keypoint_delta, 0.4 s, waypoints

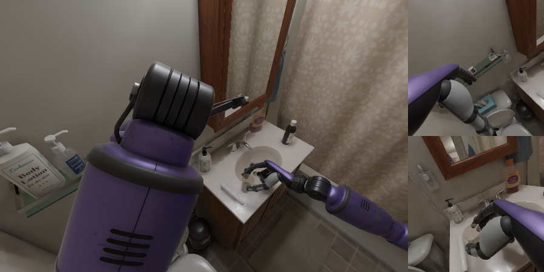R 227 906 560, -82 57 -5, -6 0 100, 59, tips 27 36 218, 41 120 220, 11 121 219, -17 70 112, -37 69 101. L -123 436 330, 0 100 0, 66 0 -75, 168, tips 26 19 216, 41 -182 218, 11 -183 219, -17 -70 116, -37 -68 105. Camera 1003, -2 70 71, 100 2 0

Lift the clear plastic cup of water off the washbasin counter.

R501489501499500518501500484t501517497i499489498m500492498r499501492l501502493 L515520508476499504519500491t500488502i501516501m500512500r500500500l500500500
